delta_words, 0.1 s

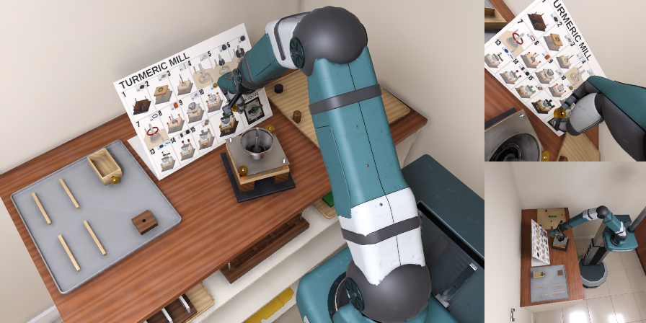R -25 826 840, 16 98 12, -59 0 81, 9, tips 15 29 124, 15 63 125, 6 45 63. Base. Camera 1029, -1 78 62, 100 1 0

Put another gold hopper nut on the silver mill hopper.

R right 0 tipaway 0 close 9t501509497i501490497m500500500 B550499472
